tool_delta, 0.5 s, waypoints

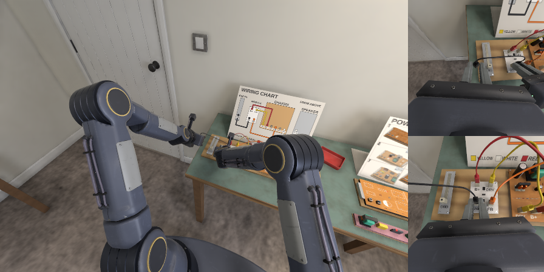R 121 680 543, 19 70 69, 97 0 -26, 11. L -21 620 586, 35 71 61, 87 0 -50, 16. Base. Camera 735, 0 72 69, 100 0 0

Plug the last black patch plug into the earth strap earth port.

R499499503501499499489 L500500501500500500484 B500500500
